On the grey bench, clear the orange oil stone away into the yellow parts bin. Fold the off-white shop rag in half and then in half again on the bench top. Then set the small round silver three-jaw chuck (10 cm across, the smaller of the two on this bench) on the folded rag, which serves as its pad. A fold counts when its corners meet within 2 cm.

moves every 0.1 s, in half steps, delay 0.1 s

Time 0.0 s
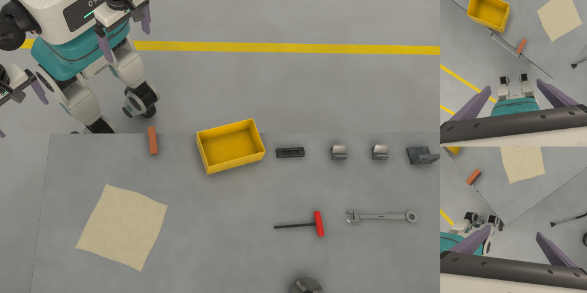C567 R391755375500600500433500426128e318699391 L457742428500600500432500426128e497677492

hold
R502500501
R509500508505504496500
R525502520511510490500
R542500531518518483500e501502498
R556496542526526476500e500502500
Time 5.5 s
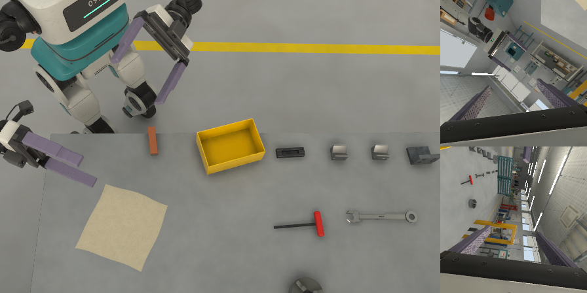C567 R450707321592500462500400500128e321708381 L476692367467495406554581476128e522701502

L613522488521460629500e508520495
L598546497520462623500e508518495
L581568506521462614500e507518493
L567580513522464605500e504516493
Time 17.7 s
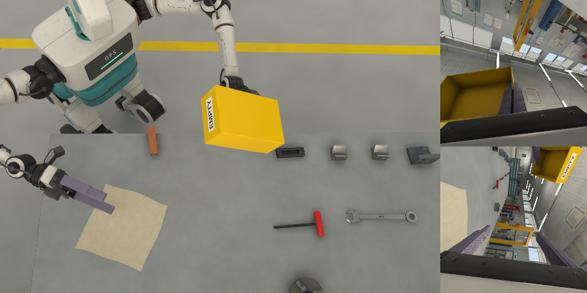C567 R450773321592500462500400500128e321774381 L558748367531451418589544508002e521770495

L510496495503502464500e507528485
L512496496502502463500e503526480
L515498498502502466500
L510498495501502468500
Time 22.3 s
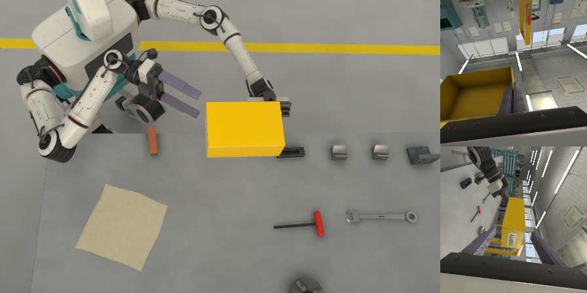C567 R509746384587499451499400501098e408780365 L563747365505446416600500506002e521780486

R521500489
R517500492
R511500493
R508500495
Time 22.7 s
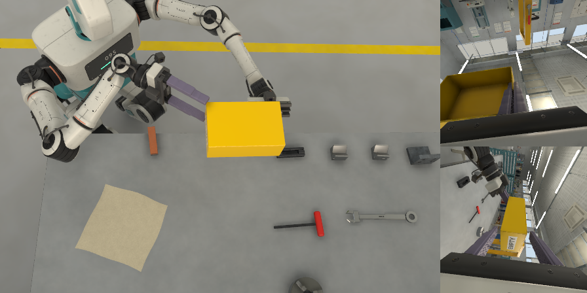C567 R514746381587499451499400501089e410781366 L563747365505446416600500506002e521780486

hold
hold
R500500500500500500460
R500500500500500500460
R500500500500500500460
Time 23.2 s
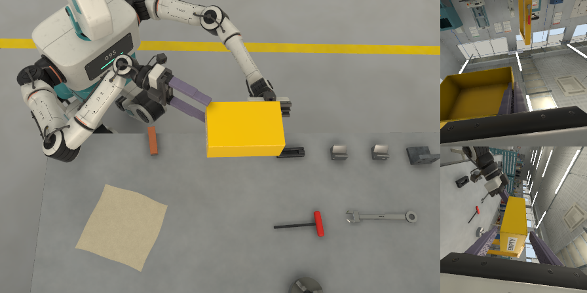C567 R515746381587499451499400501089e410781366 L563747365505446416600500506002e521780486

hold
R498500499500500500490
R498498499500500500490
R500498500500500500490
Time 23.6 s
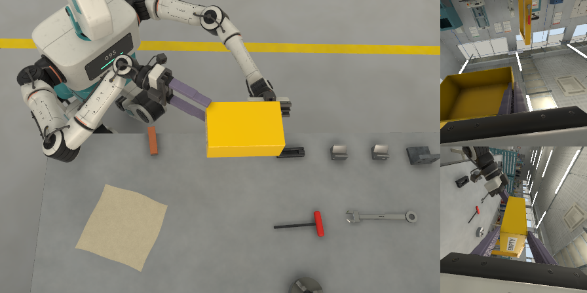C567 R515746381587499451499400501074e410781366 L563747365505446416600500506002e521780486

hold
R499500502
hold
hold
hold
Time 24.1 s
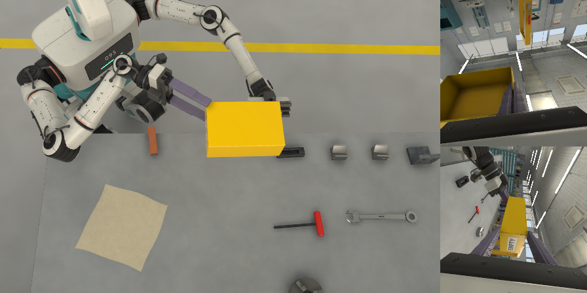C567 R515746381587499451499400501074e410781366 L563747365505446416600500506002e521780486

hold
L500500500500500500527
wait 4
L500500500
hold
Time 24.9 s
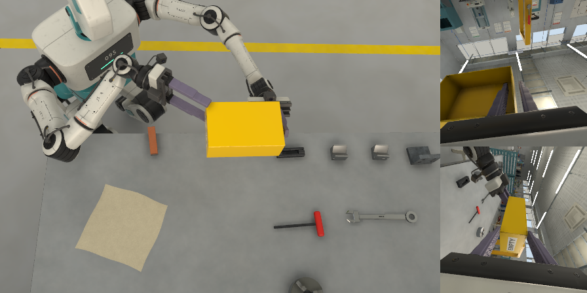C567 R515746381587500451500400500074e410781366 L563747366505446416600500506029e521780486

hold
R500494500
R500488500
R500478500
R500468500
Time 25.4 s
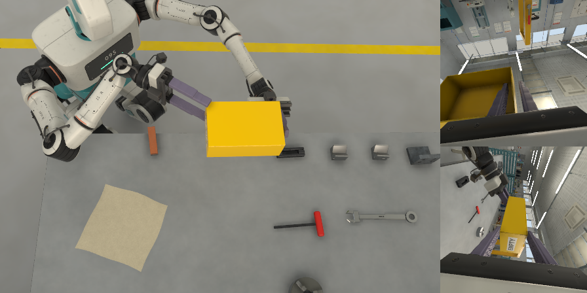C567 R515745381587500451500400500074e410780366 L563747366505446416600500506029e521780486

R499458502
R498452499
R494452487
R487460468498502499500
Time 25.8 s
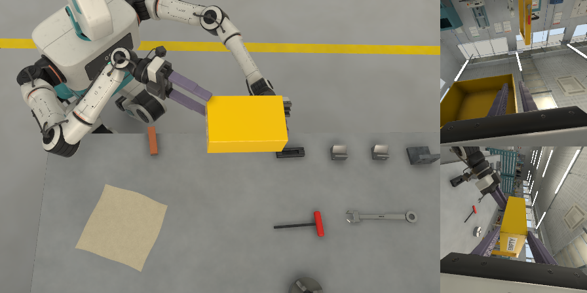C567 R515736381587500451500400500074e411776368 L563747366505446416600500506029e521780486

R477476446499504497500
R471494433499506497500
R472506424498506499500e458516474
R475510423498506499500
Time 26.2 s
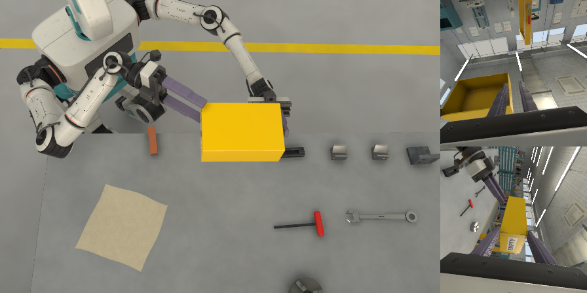C567 R510731368585499448500400501074e403776364 L563747366505446416600500506029e521780486

R483518421500508500500
R497528425501506498500
R514540429500504500500
R528548433498504499500
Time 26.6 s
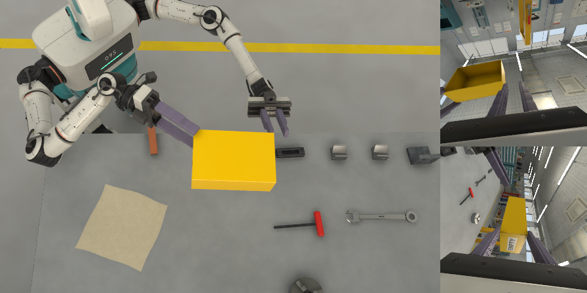C567 R508736351583499445500400500074e398783360 L563747366505446416600500506029e521780486

R537554441
R540556447
R542556448500502500500
R542558448
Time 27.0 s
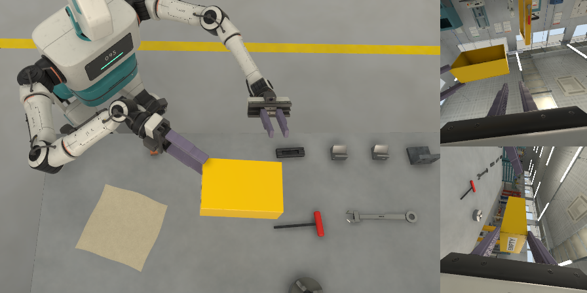C567 R516748338582499443500400501074e400791359 L563747365505446416600500506029e521780486

R542558448500502500500
R540556447
R543556449498502499500
R542556448
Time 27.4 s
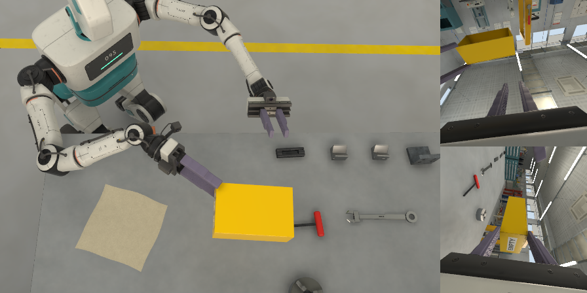C567 R524759327582500442500400500074e403796359 L563747366505446416600500506029e521780486

R542558448500502500500
R540556447e529514514
R541554450501502498500e534510517
R538552451
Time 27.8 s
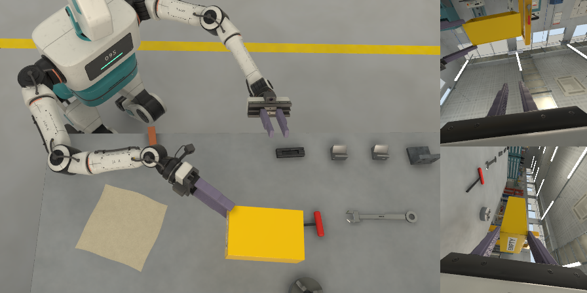C567 R535774314581500441500400501074e411801363 L563747366505446416600500506029e521780486

R533544459498502499500
R527534468
R518522478500502500500
R510512487
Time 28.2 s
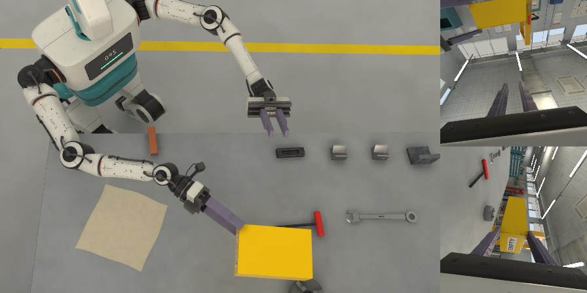C567 R542782306581499441500400501074e417802367 L563747366505446416600500506029e521780486

hold
R500500500
hold
hold
hold
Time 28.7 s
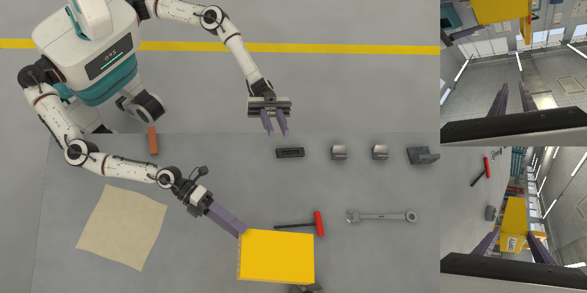C567 R543784305580500440500400500074e419802368 L563747366505446416600500506029e521780486

Re497488498 Le500502500
Re493476496
Re496470495
Re495468497
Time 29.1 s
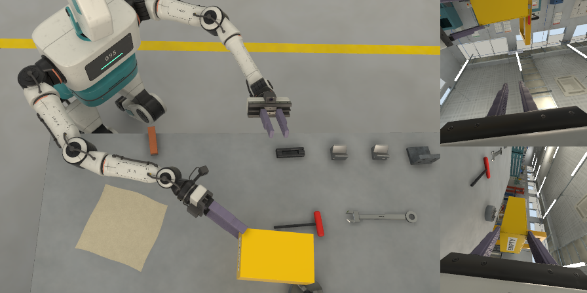C567 R543784305580500440500400501074e419800368 L563747366505446416600500506029e521780486

R500496500e493468500
Re499472502
Re498472503
Re500472504
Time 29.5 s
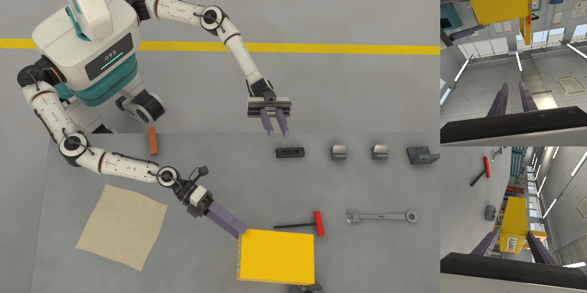C567 R543784305580500440500400500074e418793368 L563747365505446416600500506029e521780486

Re500470507
R500498500e502472508
Re500478507
hold
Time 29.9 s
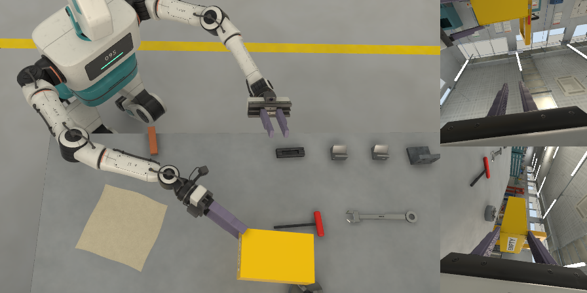C567 R543784305580500440500400500074e418785369 L563747366505446416600500506029e521780486

hold
hold
hold
R501502498
R505508496
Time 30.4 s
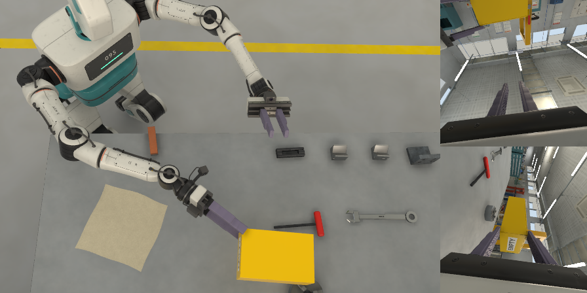C567 R543784305580500440500400500074e418785369 L563747366505446416600500506029e521780486

R510516492
R516522489
R520526487
R519530484
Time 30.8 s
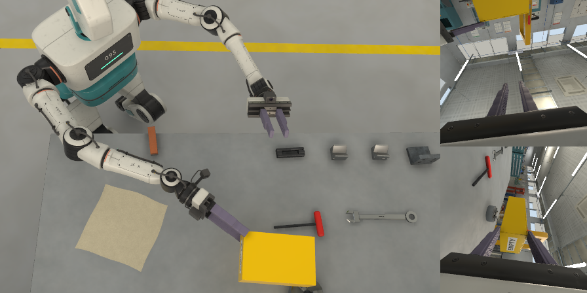C567 R545788303580500440500400500074e421788371 L563747366505446416600500506029e521780486

R516530486500500500500
R514528490
R510522492
R508520495
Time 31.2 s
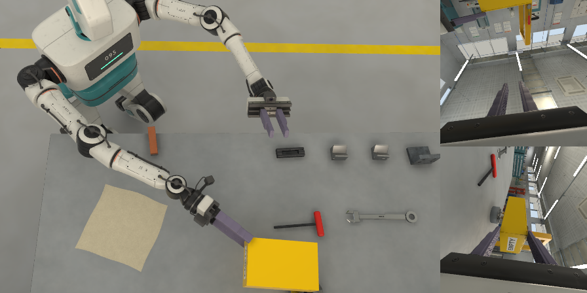C567 R549794300581501441501400500074e429795377 L563747366505446416600500506029e521780486

R504516498
R503514499502500501500
R502508497
R503500499
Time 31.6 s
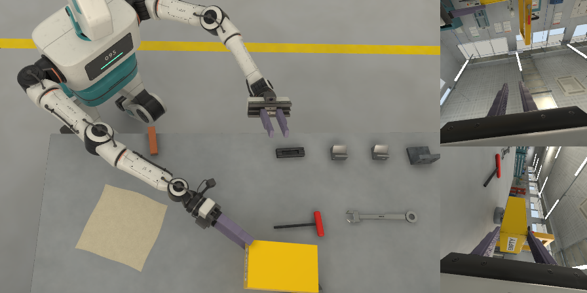C567 R550799299580502441501400499074e432799380 L563747366505446416600500506029e521780486

hold
hold
hold
hold
R500500500
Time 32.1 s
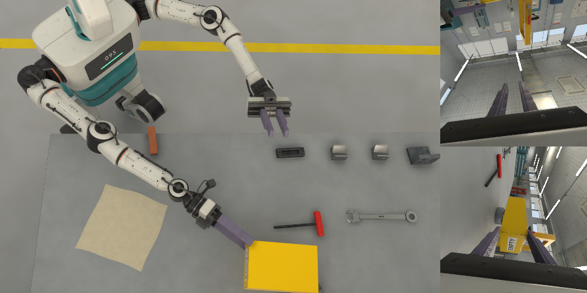C567 R550800299580502441502400499074e433799382 L563747366505446416600500506029e521780486

R500502500
R500506500
R501506498
R501506498
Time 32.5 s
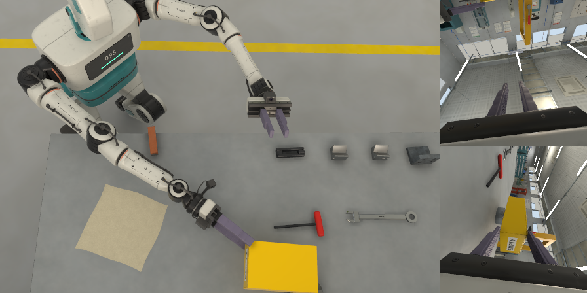C567 R550801299580502441502400499074e433800381 L563747366505446416600500506029e521780486

R502506501500502500500
R500508500
R500506500
R502504501
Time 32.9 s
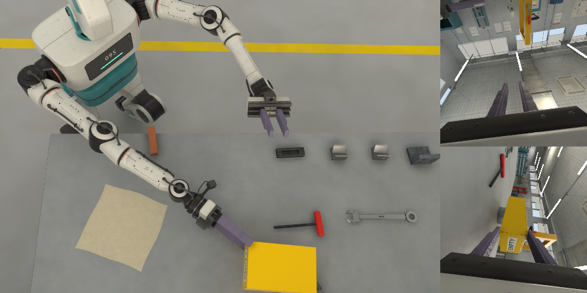C567 R550803299580502440502400499074e435802383 L563747365505446416600500506029e521780486

R500502500
hold
hold
hold
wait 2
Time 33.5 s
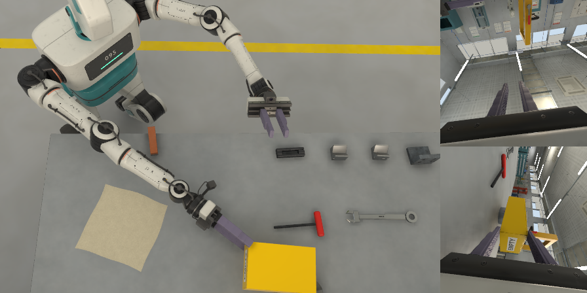C567 R550804299580503440502400499074e435802384 L563747366505446416600500506029e521780486

R500494500
hold
R500494500
R500496500
hold
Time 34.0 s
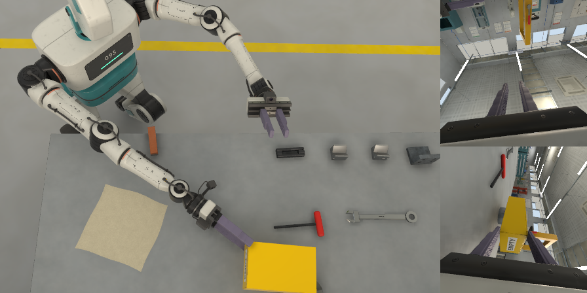C567 R550803299580502440502400499074e435802383 L563747366505446416600500506029e521780486

hold
R498500499500500500500
R497500501
R495496504500498500500
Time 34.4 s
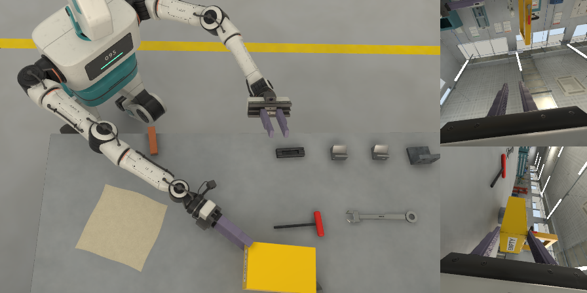C567 R550804299580503440503400498074e434801382 L563747366505446416600500506029e521780486

R493494507502498501500
R488494509
R481496512
R479496515
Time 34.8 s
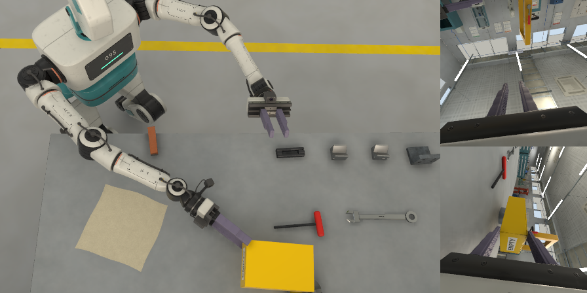C567 R548803301580504440503400498074e428798375 L563747366505446416600500506029e521780486

R478492517
R478492517
R478494517
R479496518
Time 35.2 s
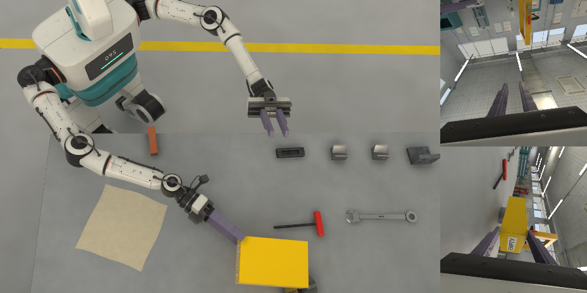C567 R544803304580504440504400497075e419795368 L563747365505446416600500506029e521780486

R481494516
R485494512500498500500
R489496510
hold
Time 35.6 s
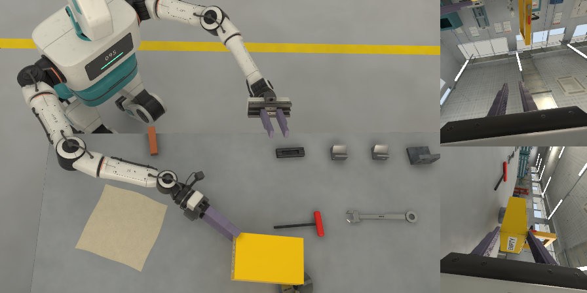C567 R540802306580505441504400497074e414794365 L563747365505446416600500506029e521780486

hold
hold
R500502500502500501500
R503504499
R503506499502500501500
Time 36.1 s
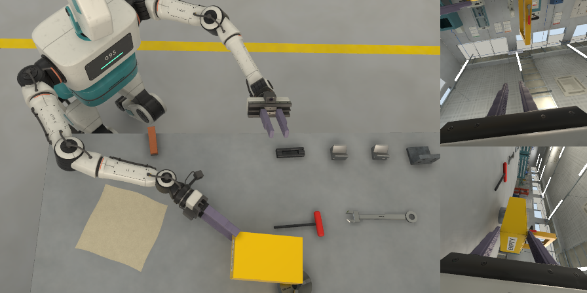C567 R540802306580505441504400497074e413794365 L563747366505446416600500506029e521780486

R504504498502500504510
R503502499501500503507
hold
hold
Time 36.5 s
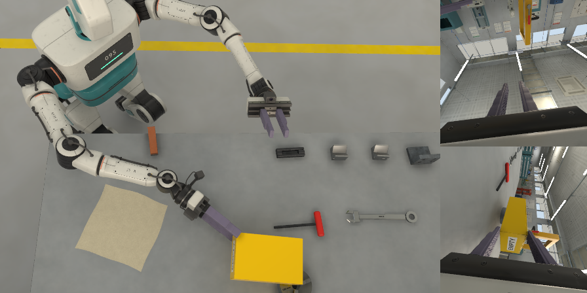C567 R541803306580508441507400495074e414792365 L563747366505446416600500506029e521780486

hold
hold
R501500498
hold
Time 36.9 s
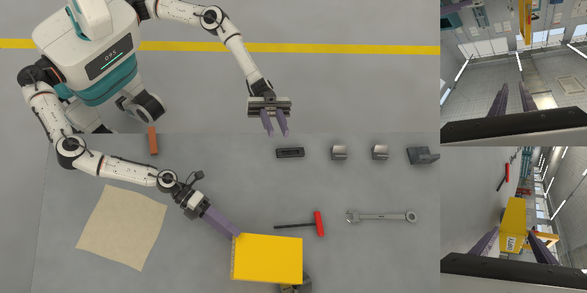C567 R541804306580508441506400495081e414793365 L563747366505446416600500506029e521780486

R504500498
R509500494
R511500493
R512500491
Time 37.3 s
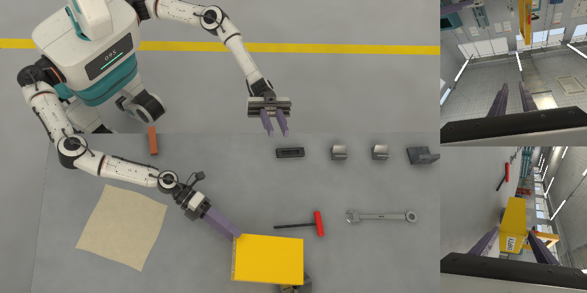C567 R542804305580508441506400495081e416793366 L563747366505446416600500506029e521780486

R511500490499500497500
R512502491
R514502490
R514498490
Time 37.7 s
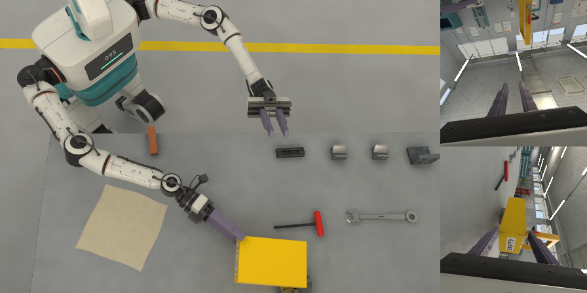C567 R544804303580507441505400496081e420795369 L563747366505446416600500506029e521780486

R512500491
R512500491498500499500
R512500491
R509500494
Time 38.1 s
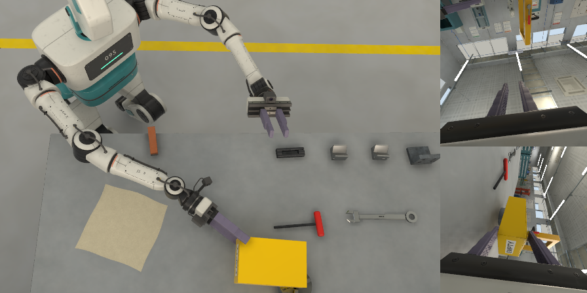C567 R547804301580506441505400496081e425797373 L563747366505446416600500506029e521780486

hold
R501498498
hold
hold
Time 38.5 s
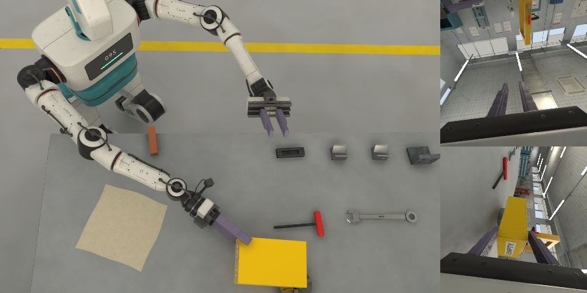C567 R549804300580506441505400496081e428798376 L563747366505446416600500506029e521780486

R500500500
hold
hold
R500502500
R500504500
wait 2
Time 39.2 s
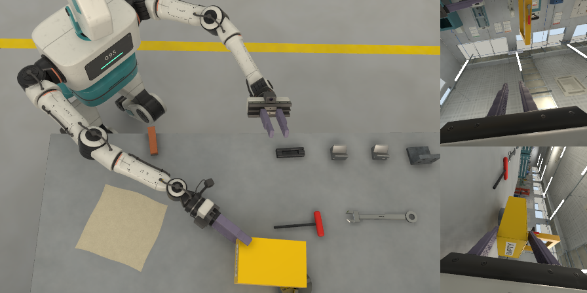C567 R549805300580506441505400496081e428798376 L563747366505446416600500506029e521780486

hold
R500500500500500500460
R500500500500500500460
R500500500500500500460
R500500500500500500460
R500500500500500500490
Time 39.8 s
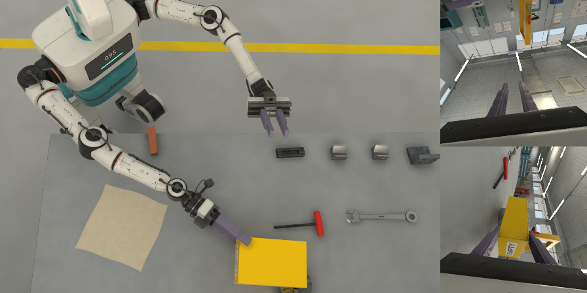C567 R549805300580506441505400496074e428798376 L563747366505446416600500506029e521780486

R500500500500500500490
R500500500500500500490
R498498503
R494498506
R488496509
R485494512
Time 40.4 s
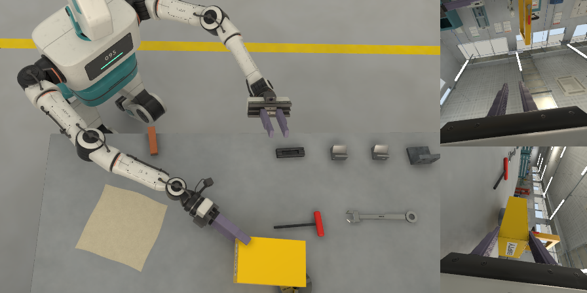C567 R548804301580506440505400496074e426798374 L563747366505446416600500506029e521780486

R485494512498500499500e473486479
R481494516
R469496523
R459494531
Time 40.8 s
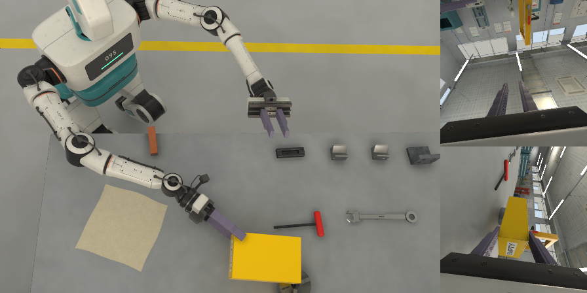C567 R544804304580505440504400497075e420795369 L564747365505446416600500506029e521780486

R456494534500500500500
R456496534
R456496534
R454496535
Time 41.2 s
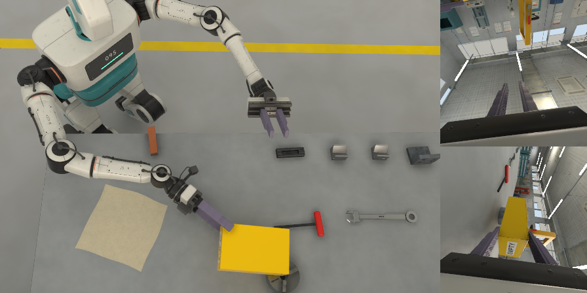C567 R534803311580505440504400497075e408793362 L563747365505446416600500505029e521780486

R456496536501500503500
R456498536e456484487
R457498535502498501500e455484489
R456498534
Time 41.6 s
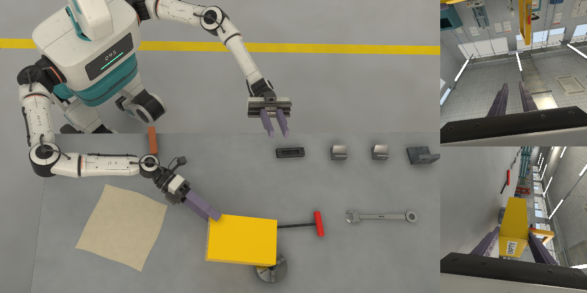C567 R524803319580506440505400496075e395790357 L563747365505446416600500505029e521780486

R456498534
R457496535
R457498535
R454496535
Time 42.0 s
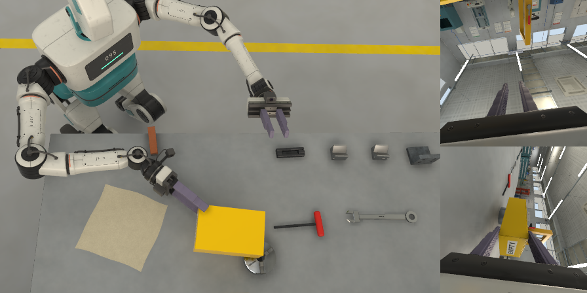C567 R516803325580506440505400496075e389789356 L563747365505446416600500505029e521780486

R454498535501500503500e464490497
R457496535e466488498
R457498535e468494499
R456498534
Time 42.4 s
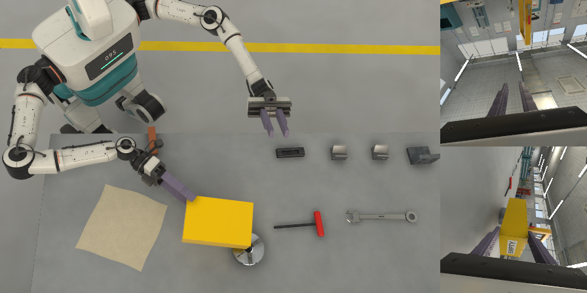C567 R506803332580507440506400496075e381788355 L564747365505446416600500506029e521780486

R456496534
R457496535502500501500
R456496536
R456498534
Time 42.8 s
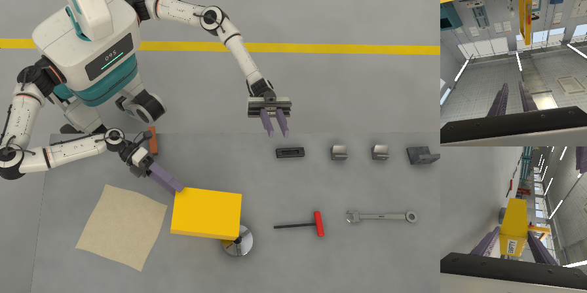C567 R497802339580508440506400495075e374788355 L563747365505446416600500506029e521780486

R459498531
R468500525e477490502
R477498518e485492502
R486496510
